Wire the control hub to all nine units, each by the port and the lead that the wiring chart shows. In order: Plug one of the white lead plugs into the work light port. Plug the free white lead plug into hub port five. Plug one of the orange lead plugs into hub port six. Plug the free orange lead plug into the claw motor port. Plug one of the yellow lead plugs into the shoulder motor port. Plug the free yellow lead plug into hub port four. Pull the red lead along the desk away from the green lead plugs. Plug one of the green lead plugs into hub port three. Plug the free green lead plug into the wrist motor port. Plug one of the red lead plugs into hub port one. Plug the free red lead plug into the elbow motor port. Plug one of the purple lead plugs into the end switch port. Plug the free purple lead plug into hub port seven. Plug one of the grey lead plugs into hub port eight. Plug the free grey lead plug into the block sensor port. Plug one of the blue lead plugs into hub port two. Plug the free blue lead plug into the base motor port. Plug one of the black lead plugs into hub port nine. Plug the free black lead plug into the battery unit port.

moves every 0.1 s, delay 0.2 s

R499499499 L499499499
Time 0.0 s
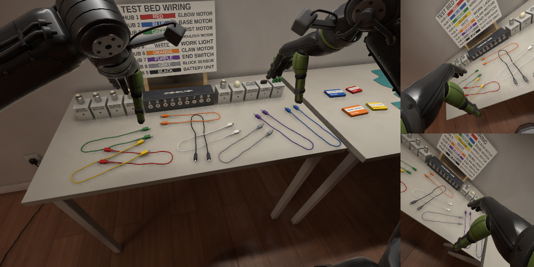C545 R554564358500600501471499596096t515488623i521606624m504606625r487607622l472604602e613562303 L465567345500600500530500405096t515512623i521394624m504394625r487393622l472396602e407544288 E483545

hold
Li501500500r500511501l500502501
Li502500500m501500500r500542494l502524507
R499498498 Li502500500m502500500r502563467l506554496
Lr503550448l507560468
Ll505537455
Ll501510466
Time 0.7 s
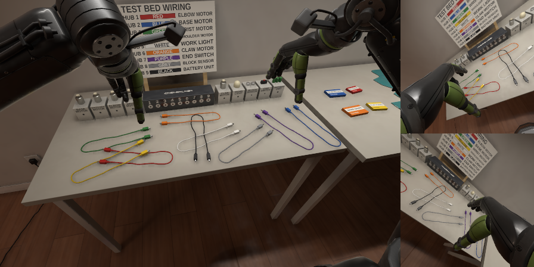C545 R554564358500600501471499596096t515488623i521606624m504606625r487607622l472604602e613562303 L465567345500600500530500405096t515512623i523395624m506394625r490460580l478459585e407544288 E483545

Ll500500486
Lr500499495l500499494
hold
Ri501500500r500489501l500498501 Lr500500498
Ri502500500m501500500r500458494l502476507 Lr500500499
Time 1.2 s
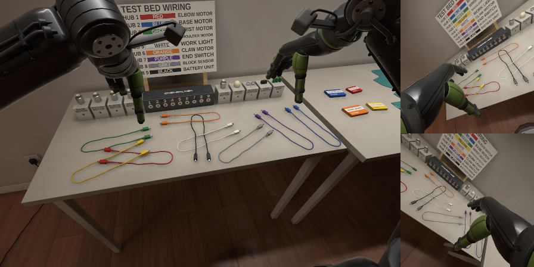C545 R554564358500600501471499596096t515488623i521606624m504606625r487607622l472604602e613562303 L465567345500600500530500405096t515512623i523394624m506394625r490460567l479461560e407544288 E483545

Ri502500500m502500500r502437467l506446496
Rm502500500r503451448l507440468
Rl505463455
Rl501490466
Rl500500486
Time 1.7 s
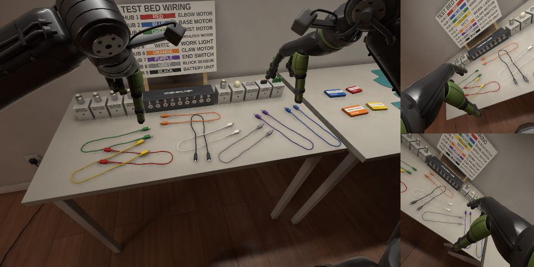C545 R554564358500600501471499596096t515488623i523606624m506606625r490540574l479538576e613562303 L465567345500600500530500405096t515512623i523394624m506394625r490460566l479461560e407544288 E483545

Rr500500495l500501494
hold
L499498500502501500500
L498496504504502501500
L497495508506503501500
